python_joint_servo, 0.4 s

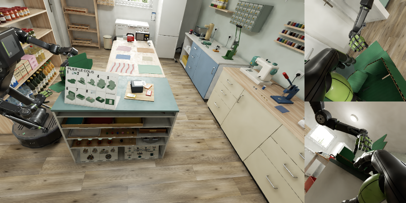R joints -9 26 13 77 129 -85 -106, 359 -254 823, 38 80 -47, 21 42 88, 76, tips 15 1 125, 21 92 125, 4 92 125, -12 92 122, -28 94 108. L joints 62 7 -51 64 94 -87 -81, 489 -63 950, 3 -25 -97, 56 81 -19, 95, tips 15 9 124, 21 -99 126, 4 -102 125, -13 -102 122, -28 -101 104. Torso joints 441. Base. Camera 1001 -1381 1701, 21 75 -63, 98 -17 12
right.servo_j([-0.159, 0.462, 0.222, 1.337, 2.257, -1.482, -1.853])
right.gripper.move(0.076)
right.move_thumb(0.015, 0.001, 0.125)
right.move_index(0.021, 0.092, 0.125)
right.move_middle(0.004, 0.092, 0.125)
right.move_ring(-0.012, 0.092, 0.122)
right.move_little(-0.028, 0.094, 0.108)
left.servo_j([1.081, 0.120, -0.887, 1.110, 1.648, -1.522, -1.409])
left.gripper.move(0.095)
left.move_thumb(0.015, 0.009, 0.124)
left.move_index(0.021, -0.099, 0.126)
left.move_middle(0.004, -0.102, 0.125)
left.move_ring(-0.013, -0.102, 0.122)
left.move_little(-0.028, -0.101, 0.104)
torso.move(0.441)
base.move(0.000, 0.000, 0.000)

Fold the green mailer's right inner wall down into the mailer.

right.servo_j([-0.069, 0.420, 0.188, 1.129, 2.267, -1.603, -1.971])
right.gripper.move(0.075)
left.servo_j([1.043, 0.101, -0.902, 1.122, 1.636, -1.499, -1.401])
left.move_index(0.021, -0.102, 0.125)
left.move_middle(0.004, -0.103, 0.125)
left.move_little(-0.028, -0.102, 0.104)
